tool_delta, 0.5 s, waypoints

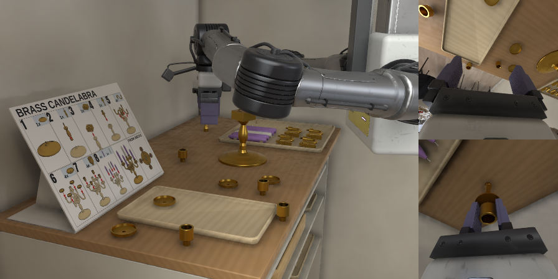R -12 353 1828, 0 100 0, -78 0 -62, 30. L 5 229 1072, 0 100 0, 6 0 100, 94. Base. Camera 1321, 0 26 97, 100 -1 0

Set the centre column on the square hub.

R519508461500500491470 B500500500
